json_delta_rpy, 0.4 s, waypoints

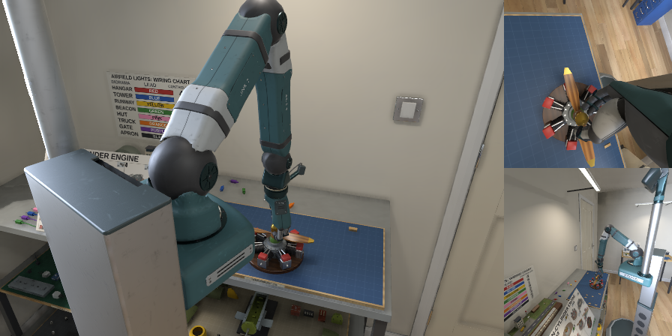R 441 89 129, 33 50 -80, -45 -66 -60, 34, tips 15 23 124, 24 72 125, 7 72 126. Base. Camera -278 -458 794, 66 59 -47, 66 -75 -1

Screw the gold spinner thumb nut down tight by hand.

{"arm": {"position": {"x": 4.7, "y": -0.9, "z": -0.4}, "rotation": {"roll": 0.0, "pitch": -0.1, "yaw": 46.9}, "grip": 0.37, "thumb": {"thumb_x": 0.1, "thumb_y": -0.9, "thumb_z": 0.0}, "index": {"index_x": 0.0, "index_y": -0.2, "index_z": 0.0}, "middle": {"middle_x": 0.0, "middle_y": 0.2, "middle_z": 0.0}}}
